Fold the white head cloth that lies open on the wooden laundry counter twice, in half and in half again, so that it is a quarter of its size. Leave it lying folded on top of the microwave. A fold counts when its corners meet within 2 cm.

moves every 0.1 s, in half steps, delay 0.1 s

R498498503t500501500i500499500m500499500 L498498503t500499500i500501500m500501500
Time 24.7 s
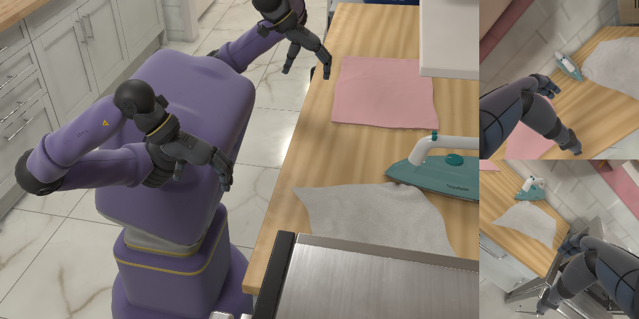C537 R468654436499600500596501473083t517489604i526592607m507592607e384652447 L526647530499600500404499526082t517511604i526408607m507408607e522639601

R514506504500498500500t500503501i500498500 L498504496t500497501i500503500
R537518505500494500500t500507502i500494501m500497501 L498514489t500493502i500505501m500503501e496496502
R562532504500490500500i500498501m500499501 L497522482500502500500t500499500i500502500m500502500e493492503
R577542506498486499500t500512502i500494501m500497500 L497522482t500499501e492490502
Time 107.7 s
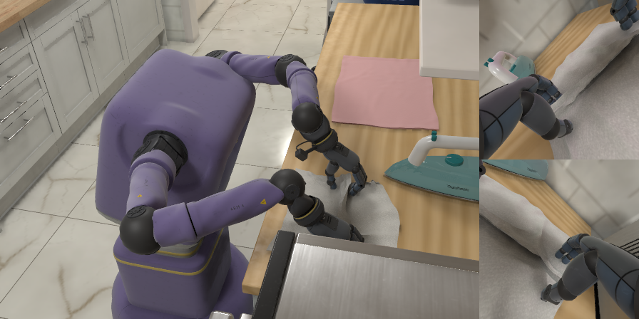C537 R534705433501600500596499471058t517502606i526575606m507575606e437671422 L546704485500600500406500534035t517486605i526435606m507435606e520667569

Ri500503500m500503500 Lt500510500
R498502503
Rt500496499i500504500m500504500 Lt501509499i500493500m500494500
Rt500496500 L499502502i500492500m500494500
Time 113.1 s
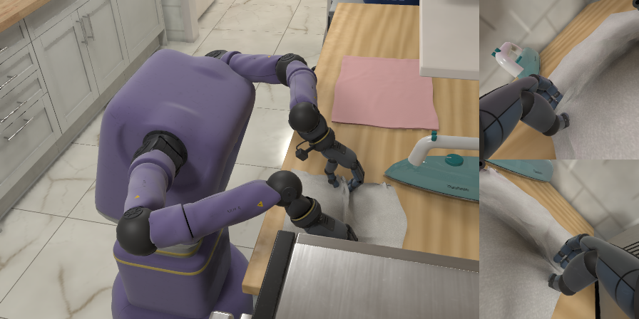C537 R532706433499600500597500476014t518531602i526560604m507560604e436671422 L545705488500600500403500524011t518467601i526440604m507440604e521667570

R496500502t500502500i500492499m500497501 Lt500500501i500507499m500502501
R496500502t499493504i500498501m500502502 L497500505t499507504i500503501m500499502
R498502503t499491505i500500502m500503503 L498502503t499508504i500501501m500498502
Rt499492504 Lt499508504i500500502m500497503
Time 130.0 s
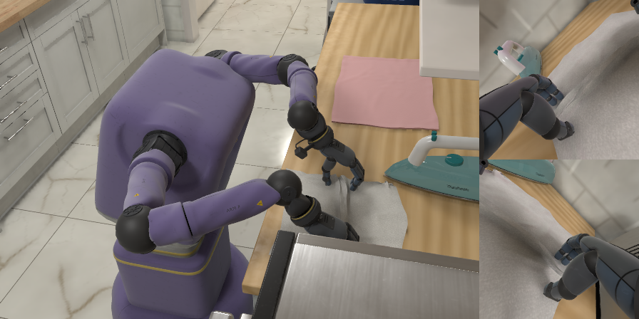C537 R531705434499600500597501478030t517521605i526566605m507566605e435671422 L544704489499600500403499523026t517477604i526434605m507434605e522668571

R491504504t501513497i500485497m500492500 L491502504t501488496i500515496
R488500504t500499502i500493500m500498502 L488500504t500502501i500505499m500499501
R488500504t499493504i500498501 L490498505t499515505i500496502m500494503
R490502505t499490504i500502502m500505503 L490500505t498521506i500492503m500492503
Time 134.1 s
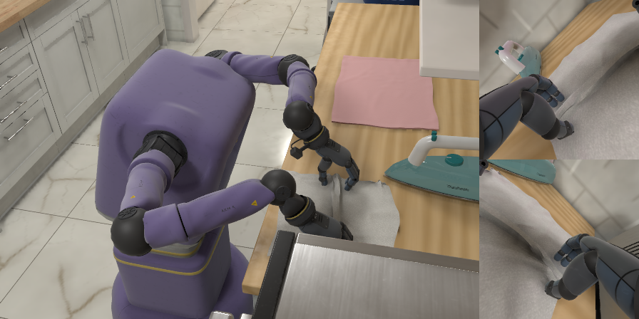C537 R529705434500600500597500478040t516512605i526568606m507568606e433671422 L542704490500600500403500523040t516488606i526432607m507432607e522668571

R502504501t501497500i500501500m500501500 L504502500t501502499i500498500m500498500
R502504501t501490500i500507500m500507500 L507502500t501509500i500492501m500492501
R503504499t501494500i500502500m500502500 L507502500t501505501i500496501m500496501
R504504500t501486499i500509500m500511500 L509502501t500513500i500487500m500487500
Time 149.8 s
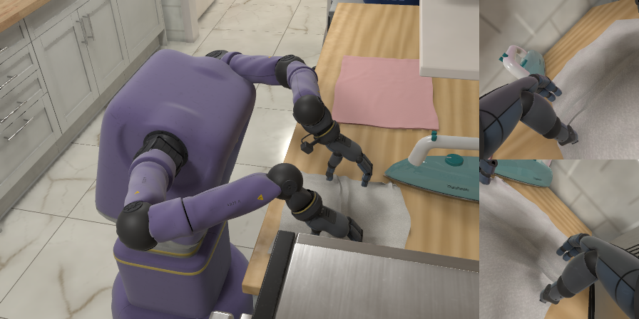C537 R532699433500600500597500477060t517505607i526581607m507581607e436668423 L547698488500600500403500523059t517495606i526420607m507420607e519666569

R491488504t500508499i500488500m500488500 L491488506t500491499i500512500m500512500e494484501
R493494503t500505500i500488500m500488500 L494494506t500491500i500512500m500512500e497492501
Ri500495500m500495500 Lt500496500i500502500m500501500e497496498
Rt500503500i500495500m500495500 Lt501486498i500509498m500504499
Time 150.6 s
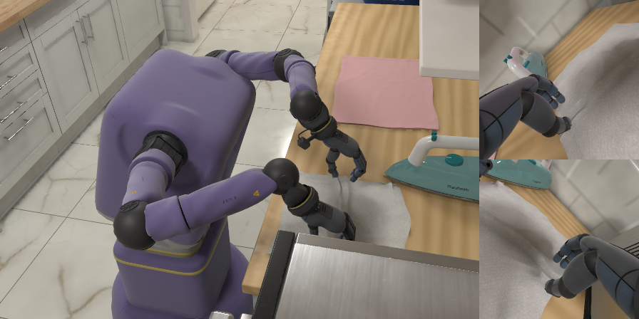C537 R530698434500600500597500477033t517515606i526564607m507564607e435668423 L546696488500600500403500523026t517479605i526437606m507437606e518663570

R490498505t500503499i500497499m500498499 L490498505i500498501m500498501
R472498511t500501500i500501500m500501500 L475500510
R457502515 L463502514
R450508518 L455508514
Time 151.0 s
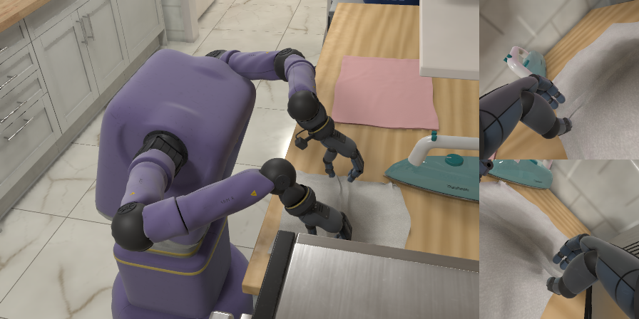C537 R528698435500600500597500477026t517519605i526561606m507561606e433669422 L544697489500600500403499523029t517482605i526437607m507437607e519663571

R454516516 L456516513
R466522512 L467524510
R480524509 L480526509
R491520504 L492520505
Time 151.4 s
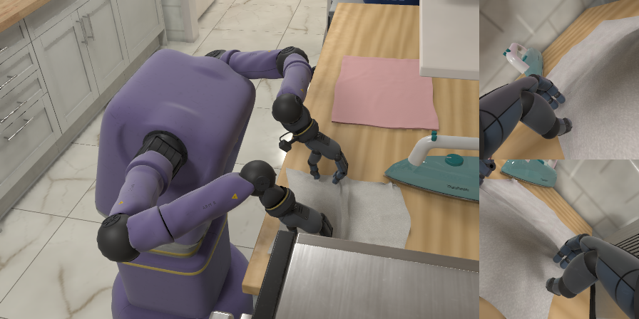C537 R518703438500600500597500477030t517517605i526563606m507563606e425676421 L535701492500600500403500523030t517482605i526437607m507437607e522664573

R496512502 L498512503
hold
hold
hold
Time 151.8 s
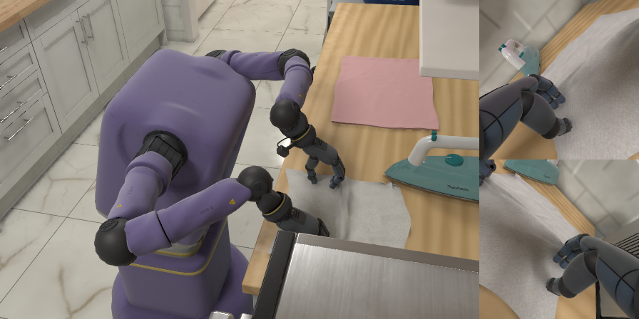C537 R518705438500600500597500478030t517517605i526563606m507563606e424677421 L534704492500600500403500523030t517482605i526437607m507437607e522665573

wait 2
R498500503 L499500502
Li500501499
R496500502 L495500504
R492500505 L491500504
R487500506 L487500506
R484500506 L482500505
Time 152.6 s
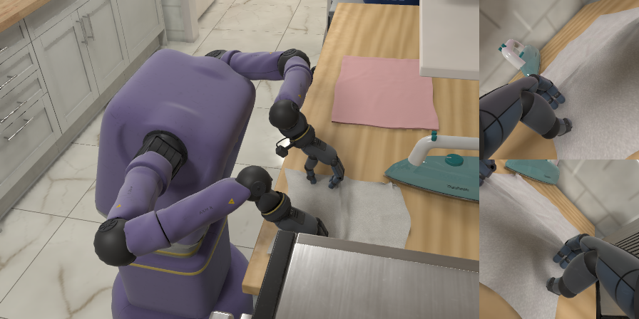C537 R517705438500600500597500478029t517518605i526563606m507563606e423678421 L533704492500600500403500523029t517482605i526437606m507437606e522665573

R484500506 L484500506t500501501
R485500505t500498500 L484500506
R488500504m500499500 L487500506
R491500504t500498501 L491500504
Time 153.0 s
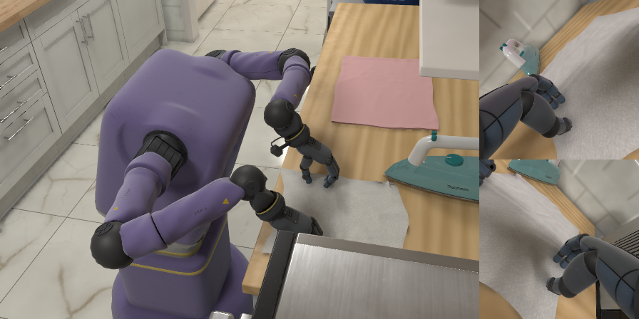C537 R514705439500600500597500478030t517518605i526563606m507563606e421679421 L530704493500600500403500523028t517481606i526437606m507437606e522664573

R493498503t500498501 L493500503t499503500
hold
hold
Lt500503500
R498500503
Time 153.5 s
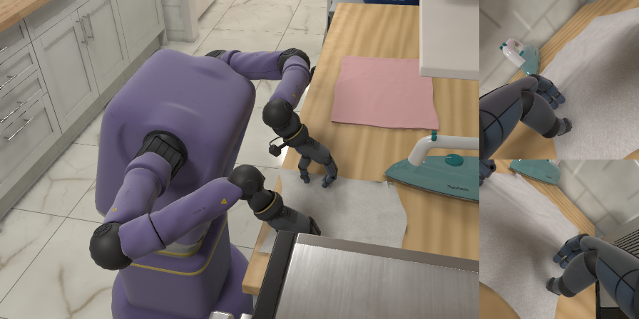C537 R513705439500600500597500478030t517517606i526563606m507563606e421680421 L530704493499600500403499523030t516483605i526437606m507437606e522664573

R498492503 L498490503i500500501
R496476502 L498476503i500500501e492478502
R504464500 L506466502t500500501i500499500e486466503
R518464497t500501499 L520464498t500499500i500500499
R535470494 L535470494t500498500
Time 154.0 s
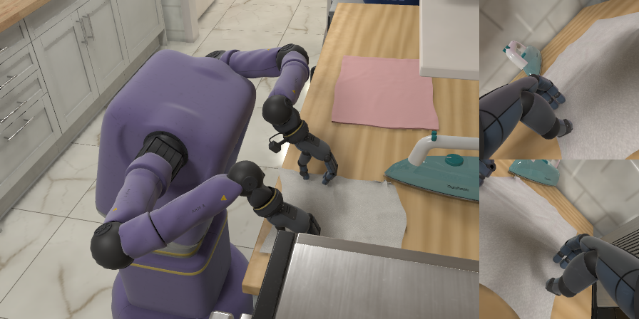C537 R514700439500600500597500478031t516516606i526563606m507563606e423676421 L531699493500600500403500523032t516484606i526437607m507437607e520659574

R547482490 L547482490
R550488489 L548490488
R540492493 L540494493
R527494496 L525496497
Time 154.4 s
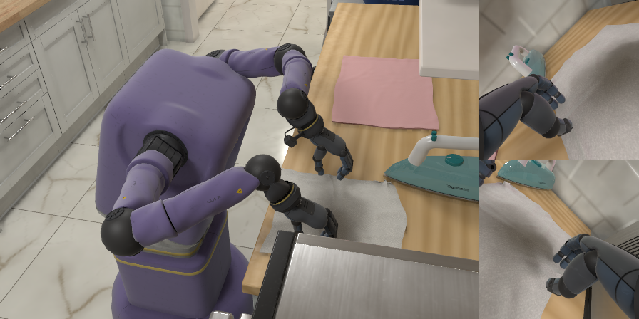C537 R524697436499600500597501478030t517518605i526563606m507563606e431669422 L541696490499600500403499523030t517483606i526437606m507437606e519661572

R510496499 L510496499
hold
hold
hold
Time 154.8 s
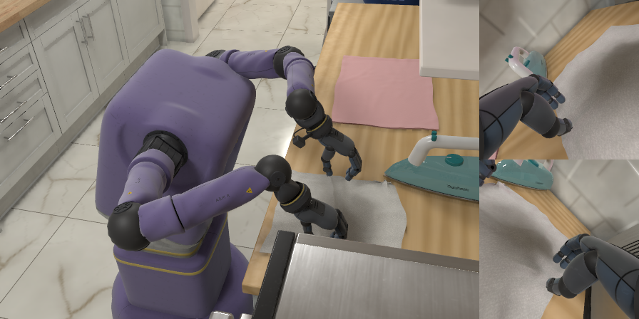C537 R527697435500600500597500477030t517518605i526563606m507563606e432668423 L543696489499600500403499523030t517483606i526437606m507437606e519661571

R509504501 L496506507498498499500
R518512497498498499500 L493514507
R518522497 L491522506500496500500
R514526497501498498500 L491526506
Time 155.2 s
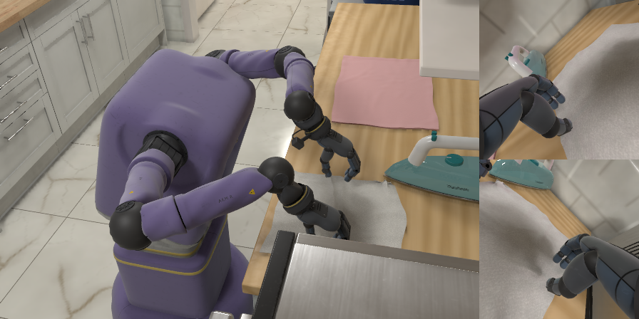C537 R529699435500600500598500478030t517518605i526563606m507563606e433668423 L543698490500600500402500522030t517483606i526437606m507437606e520662572

R507524500 L494526506
R502518504 L498520503
R500508504 L498510503
hold
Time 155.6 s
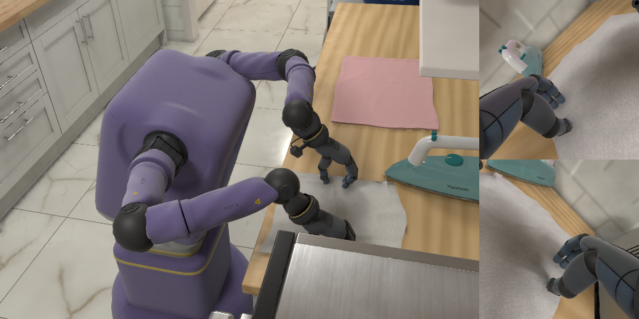C537 R531705435500600500598500479030t517518605i526563606m507563606e434669422 L542704490500600500402500521030t517483606i526437606m507437606e521665572

hold
R497498501
R496500502 L499500502
R498502503 L499502502
R499504502 L498504503
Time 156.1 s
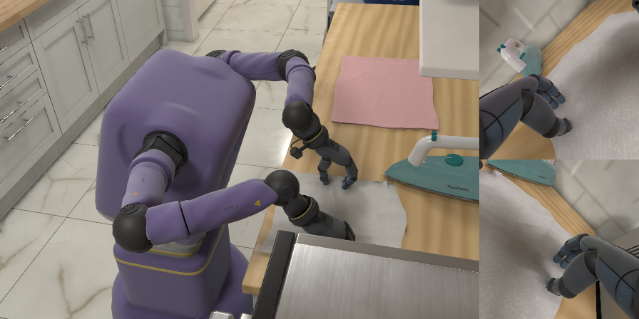C537 R531705435501600500598499479030t516518605i526563606m507563606e434669422 L542704490500600500402500521030t516483606i526437606m507437606e521665572

R499506502
Rt501500501
Rt501503501i500497500m500497500
Rt501509499i500493499 Lt501491498i500506498m500503499
Rt502520495i500486496m500492498 Lt501482495i500512496m500507498
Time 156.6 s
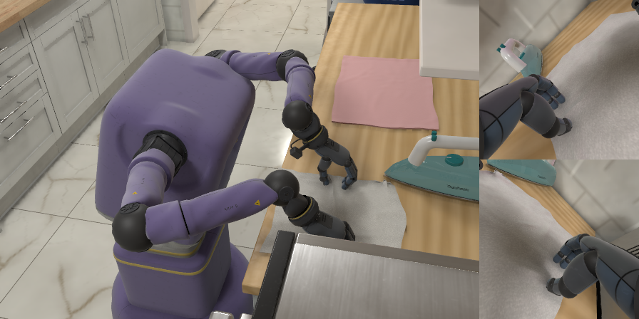C537 R531705435501600500598499479028t516518606i526561606m507561606e434669422 L542704490500600500402500521029t517482606i526437606m507437606e521665572

Rt503525492i500484494m500491497 Lt502475493i500517495m500509498
R499504502i500486495m500493498 Lt502477492i500516494m500508498
Rt501509497i500491497m500497500 L498500503t502484494i500514495m500506499
Rt500500501i500496500m500501502 L498500503t501493498i500509497
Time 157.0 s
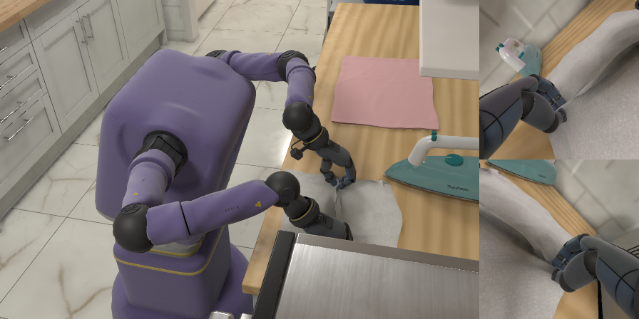C537 R531706434501600500598500479000t519539600i526550603m507550603e434669422 L542705490500600500402500521000t518461600i526449603m507449603e521665572

R496502502t499497502i500498500 Lt500499500i500506499m500500501
Rt499495503i500499501m500502502 L498502503t500502502i500503500m500499502
Rt499494503i500500501 Lt499505503i500502501
R499506502t499494502i500501501 L499504502500500500500t499506503i500501501
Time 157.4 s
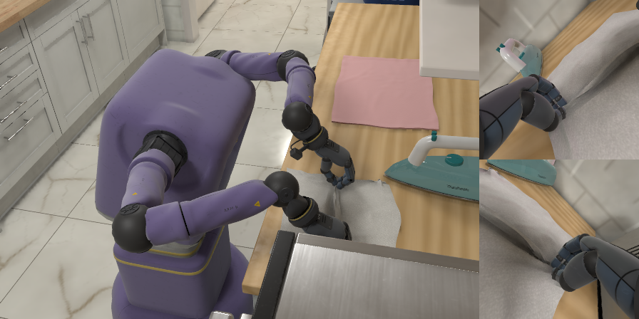C537 R531706435501600500598499479000t518536602i526550604m507550604e434669422 L542705490500600500402500521000t518462601i526450604m507450604e521665572

Rt499495502i500501501m500502502 Li500500501m500498502
Lt500504502
R496506502t500495502i500502502m500503502 Lt500505502i500498502
Rt500493502i500504502m500504502 Lt500507502i500496502m500496502
Rt500492502i500505501m500505501 Lt499509502i500495502m500495502
Ri500505501m500505501 Lt499509502
Rt499492502i500505501m500505501 Lt499509502i500495502m500495502
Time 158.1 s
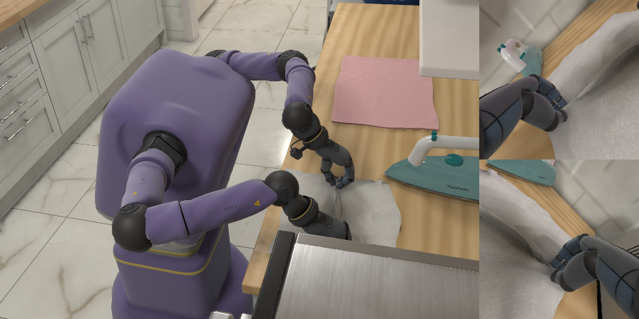C537 R531705435501600500598499479004t517532604i526551606m507551605e434669422 L542704490500600499402501521002t517467604i526450605m507450605e521665572

Rt499492502 Lt499509502i500495501m500495501
Rt499491502i500503501m500503501 Lt499509502i500495501m500495501
Rt499491502i500501501m500502501 L496508502t499509502i500495501m500495501
Rt499490502 Lt499510502
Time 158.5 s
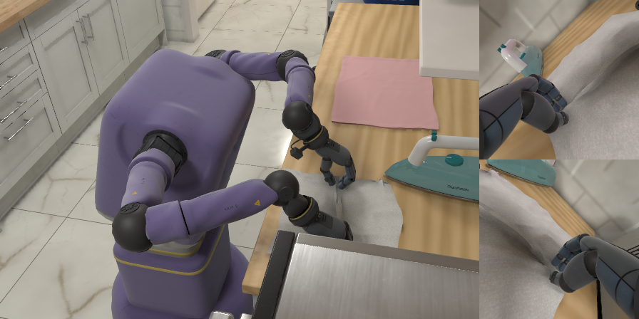C537 R531705435501600500598499479010t517530605i526555606m507555606e434669422 L542704490500600499402501520009t517471605i526446606m507446606e521665572

Ri500499500 Li500497501m500497501
Rt499491502m500501501 Lt499510502
Rt499491502 Lt499510502i500499501m500499501
Lt500504501
L494508501t500497499i500504499m500502499
R494508501t500494501i500498500m500499500 L494506501t501493498i500506498m500503499
R494506501t501504499i500496498m500498499 L496504502t502484495i500511496m500506498
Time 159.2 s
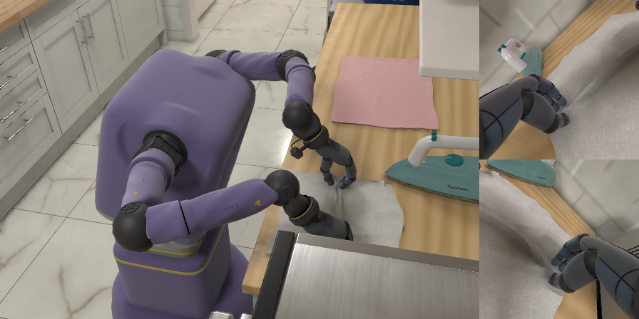C537 R531705435501600500598499479013t517526606i526555607m507555607e434669422 L542704490500600499402500520011t517472605i526445606m507445606e521665572

R497506501499500502500t502515495i500489496m500494498 Lt503476490i500516493m500508497
Rt503524490i500484492m500491496 Lt503476489i500517492m500508497
Rt502522490i500485493 Lt502483491i500513493
Rt501514494i500490495m500497499 L498502503t502486494i500512495m500504499
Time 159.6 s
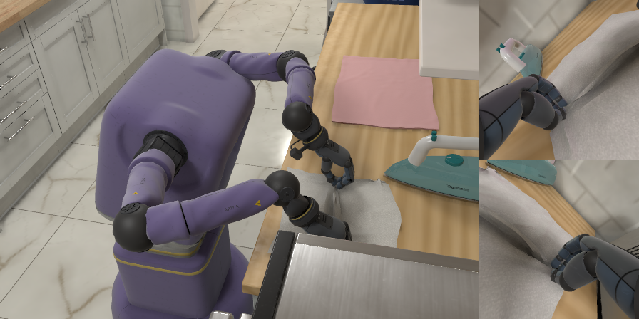C537 R531706434500600500598500479000t518537602i526548604m507548604e434669422 L542705490500600500402500521000t518462602i526451604m507451604e521665572

Rt501511495i500491496 Lt501489495i500510496
R496502502t501510496i500492497m500498500 Lt501491497i500509497m500503500
R496504502t501507497i500493497 Lt500494498i500507498m500502500
Rt500505499i500495499m500499501 Lt500497499i500505498m500501500
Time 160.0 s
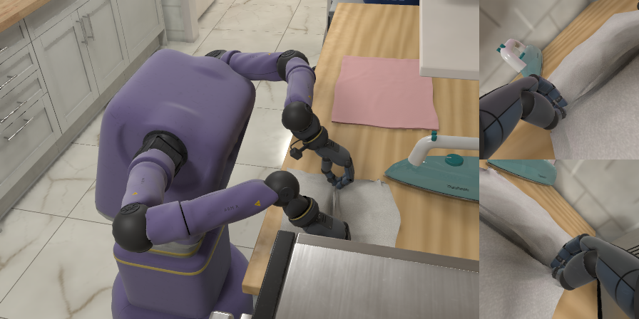C537 R531706435501600500598499479000t518537603i526547604m507547604e434669422 L542704490500600499402501521000t518462603i526451605m507451605e521665572

R499506502t500502500i500497500m500500501 Lt500499500i500503499
Rt500500501i500498500m500501501 L499506502t500501501i500502500m500500501
Rt500499501i500499500 Lt500502501i500501500m500499501
Rt501508498i500494498m500498500 L498504503t500494498i500506498m500502500
Rt502517492i500487494m500494498 Lt502483492i500512494m500506498
R497506501t503523487i500483490m500492496 Lt503476487i500517490m500509496
Rt503524487i500483490m500491496 Lt503476487i500517490
Ri500483490
R497504501 Li500517490
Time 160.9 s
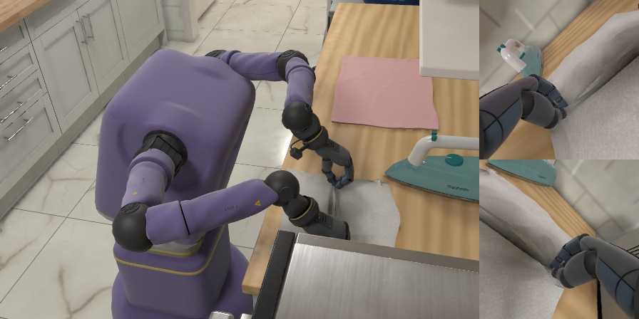C537 R531705435501600500598499479000t518538604i526546605m507546605e434669422 L542704490500600499402501521000t518462603i526452605m507452605e521665572

Rt503523487 Li500518490m500509496
Ri500482490m500491496
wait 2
R496498502t503524487 L498496503
R496488502m500491496 L498488503t503476487
R496478502 L499478502
R498470503t503524486 L498470503
R498472503i500482489m500491496 L498472503
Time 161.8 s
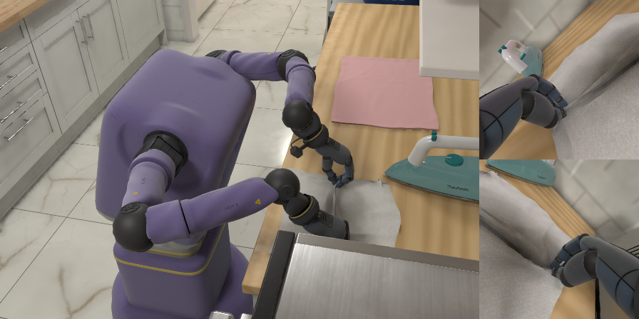C537 R531703435500600500598500479000t518539604i526545605m507545605e434668423 L542702490500600500402500521000t518462604i526452605m507452605e520663572

R499478502 L498478503
R499486502
Rm500492496
L498498503
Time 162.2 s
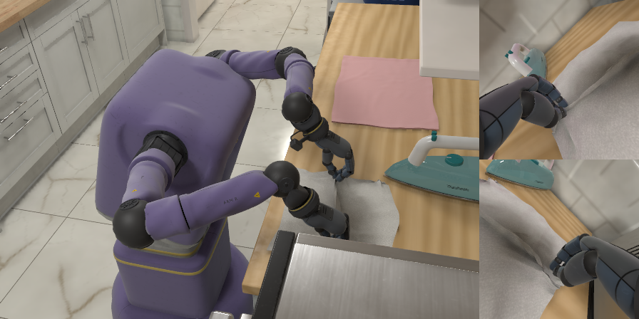C537 R531699435500600500598500479000t517541603i526544605m507544605e435667423 L542698490500600500402500521000t518462604i526452605m507452605e520662572

hold
hold
Ri500484490
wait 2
R496496502t503515492i500489493m500497498
R494492501t501494501i500506500m500510501
R493492500t500475503i500520502m500520502
R492494502t500471503i500524502m500524502
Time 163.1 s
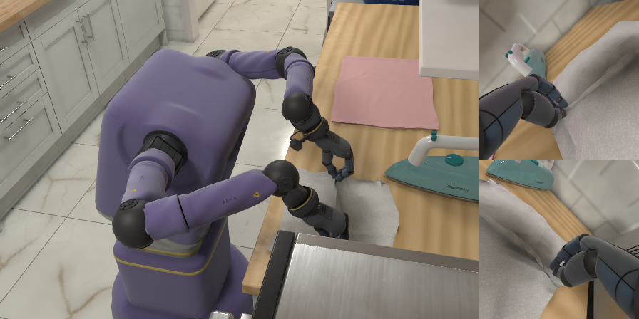C537 R530699434500600500598500479000t517539603i526548605m507548605e434667423 L542698490500600500402500521000t518462604i526452605m507452605e520662572

Rt499475502i500519501
R498498503
R499508502
R499522502
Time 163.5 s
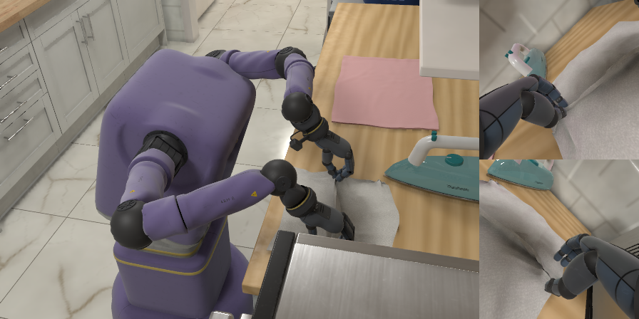C537 R530699434500600500598500479041t517513606i526569607m507569607e434667423 L542698490500600500402500521000t518462604i526452605m507452605e520662572

R498528503
R498524503
R499512502
R499502502
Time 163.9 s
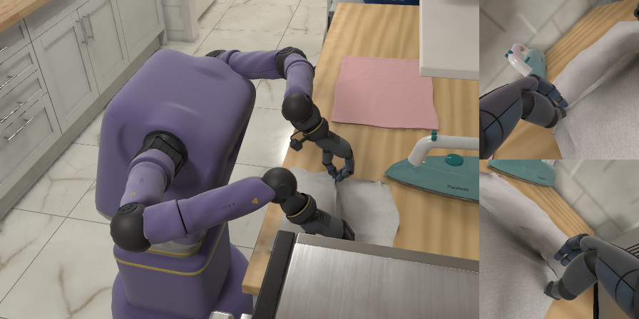C537 R530705434500600500598500479044t516511606i526570607m507570607e433669422 L542698490500600500402500521000t518462604i526452605m507452605e520662572

R498498503
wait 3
R499498502
R499502502
R499504502
R498506503
hold
Rt501504500i500497500m500497500
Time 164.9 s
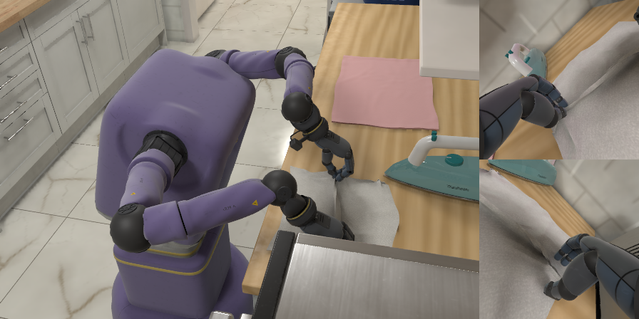C537 R530705435500600500598500479044t516510606i526570607m507570607e433669422 L542698490500600500402500521000t518462604i526452605m507452605e520662572

Rt501508499i500495499m500497499
Rt502517498i500489498m500494499
Rt502524495i500485496m500492498
Rt502521496i500486497m500493499
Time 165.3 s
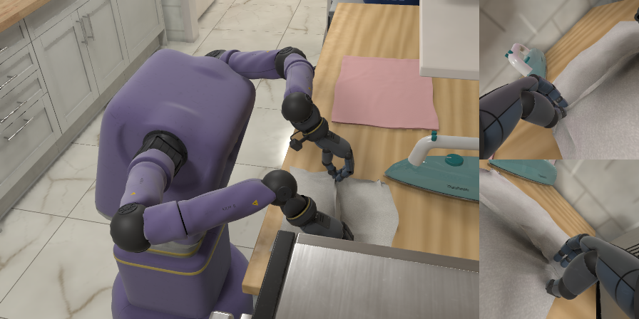C537 R530705435500600500598500479030t517519605i526564606m507564606e433669422 L542698490500600500402500521000t518462604i526452605m507452605e520662572

Rt502519495i500485496m500493499
Rt501507498i500491498
R496502502t499499501i500495500m500499501
Rt499494503i500499501
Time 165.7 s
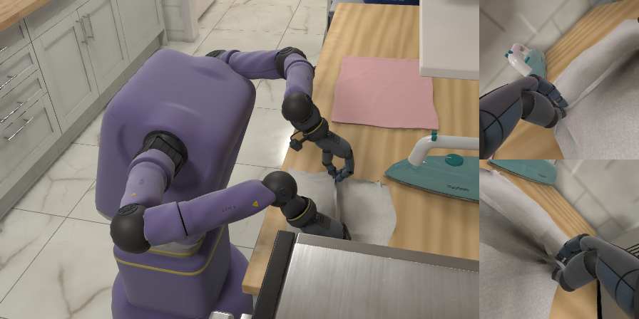C537 R530706434501600500598499479000t519537601i526553604m507553604e433670422 L542698490500600500402500521000t518462604i526452605m507452605e520662572

R498504503t499493503i500500501m500502502
Rt499494503i500501502
Rt499494502
R497506501m500502502
Rt499494502i500502501m500503501
Rt499492502i500504501m500504501
R496506502t499491502i500506501m500506501 L499496502
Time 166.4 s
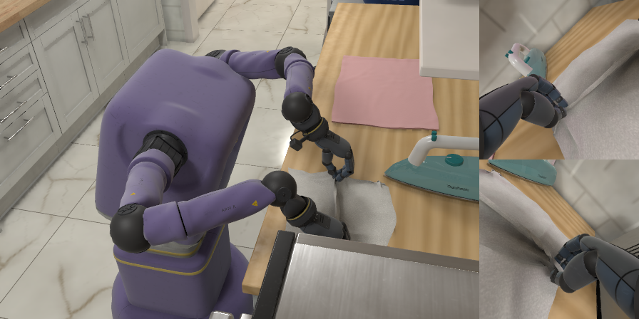C537 R530705434501600500598499479006t517531604i526553605m507553605e433669422 L542698490500600500402500521000t518462604i526452605m507452605e520662572

R496506502t499490502
Rt500490502i500504501m500504501
R496506502t500494502i500500501m500500501
Rt500501500i500498500m500499500
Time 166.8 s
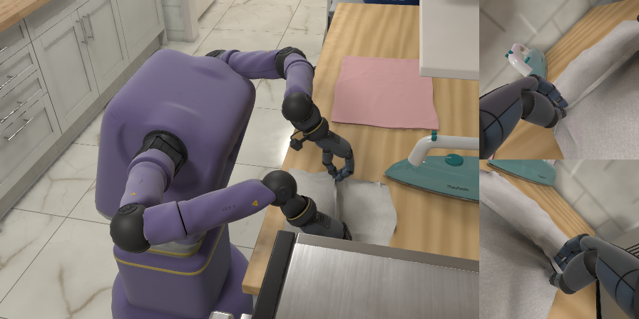C537 R530705434501600500598499479017t517526605i526558606m507558606e433669422 L542698490500600500402500521000t518462604i526452605m507452605e520662572

R496506502t501509498i500493498m500496499
Rt502515495i500489496m500494498
R497504501t501512497i500491497m500496499
Rt500506498i500495498
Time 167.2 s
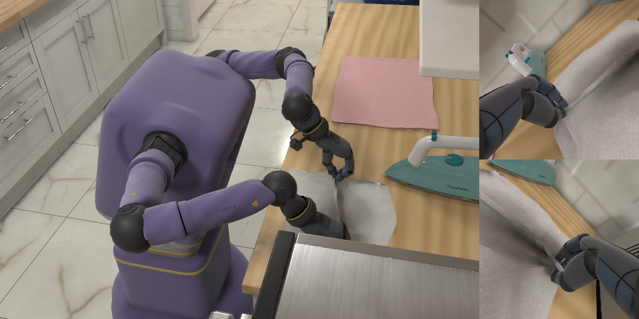C537 R530706434501600500598499479000t518537602i526551604m507551604e433669422 L542698490500600500402500521000t518462604i526452605m507452605e520662572

Rt500500501i500499500
Rt499497501i500500501m500502501
Rt499496502i500501501m500503502
Rt499495502
Ri500501501
R498502503t500496501i500501501m500502501
Rt500496501
Ri500501501
Rt500497501
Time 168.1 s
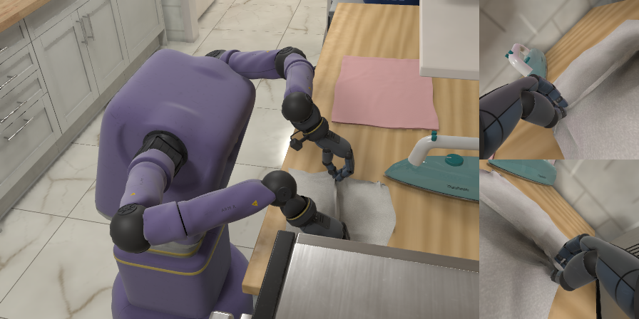C537 R530705434501600500598499479005t517532604i526553606m507553606e433669422 L542698490500600500402500521000t518462604i526452605m507452605e520662572

Rt500496501i500502501m500502501
Rt500492502i500505501m500505501
Rt500488502i500508501m500508501
Rt500488501i500508500m500508500
Rt500487500i500505500m500506500
Rt500489500
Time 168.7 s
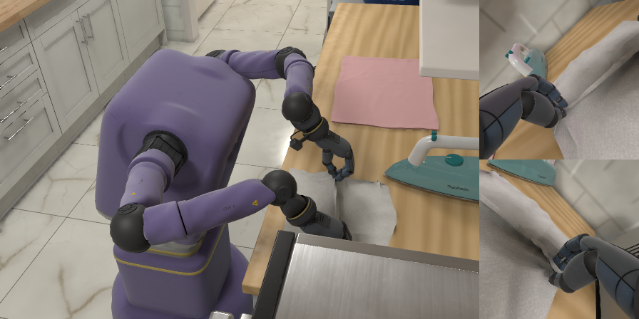C537 R530705434501600500598499479018t517526605i526559607m507559607e433669422 L542698490500600500402500521000t518462604i526452605m507452605e520662572

Rt500490500m500501500
Rt500490500i500502500m500502500
Rt500487500i500506500m500508500
Rt500488500m500509500
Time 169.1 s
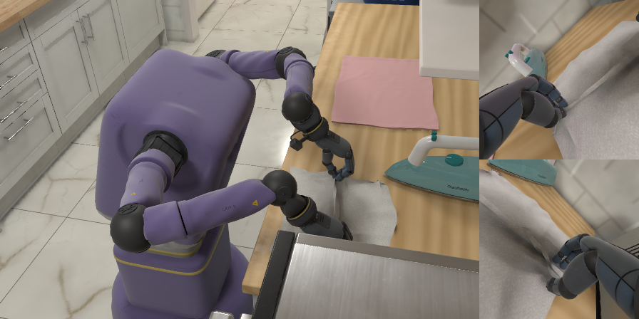C537 R530705434501600500598499479030t517517605i526562606m507562606e433669422 L542698490500600500402500521000t518462604i526452605m507452605e520662572

Rt500490500m500508500
Rt501491500i500504500m500508500
Rt501490500i500506500m500511500
Rm500511499
